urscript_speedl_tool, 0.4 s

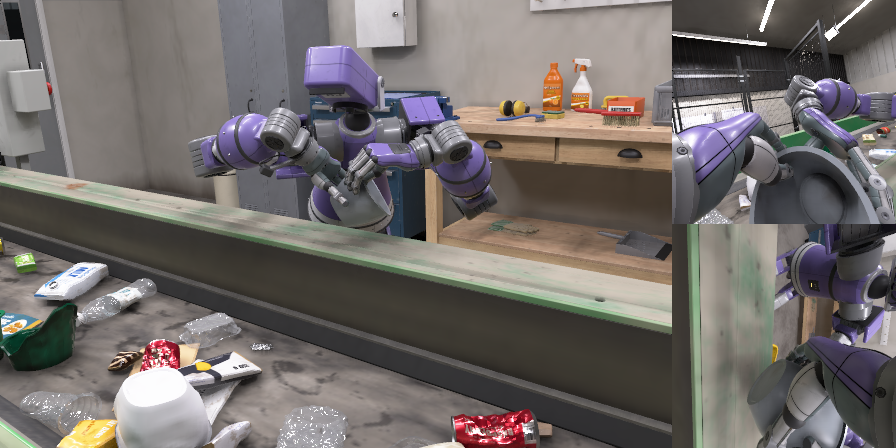R 9 353 1315, 65 69 -31, 17 27 95, 96, tips 15 -17 121, 21 110 122, 4 111 123, -13 111 119. L 19 301 1276, -70 70 12, 65 56 51, 1, tips 16 -39 124, 21 -57 125, 3 -54 125, -12 -51 121. Camera 644, -2 29 96, 100 6 0

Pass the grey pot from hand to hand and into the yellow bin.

speedl(in_tool([0.058, -0.008, -0.144, 0.00, 0.00, 0.00]), a=5) # right
rq_move(0) # right
set_thumb([-0.001, -0.008, -0.003]) # right
set_index([0.000, 0.009, -0.005]) # right
set_middle([0.000, 0.008, -0.005]) # right
set_ring([0.000, 0.008, -0.005]) # right
speedl(in_tool([0.000, 0.003, -0.001, 0.00, 0.00, 0.00]), a=5) # left
rq_move(254) # left
set_thumb([0.000, 0.000, 0.000]) # left
set_index([0.000, 0.000, 0.000]) # left
set_middle([0.000, 0.000, 0.000]) # left
set_ring([0.000, 0.000, 0.000]) # left
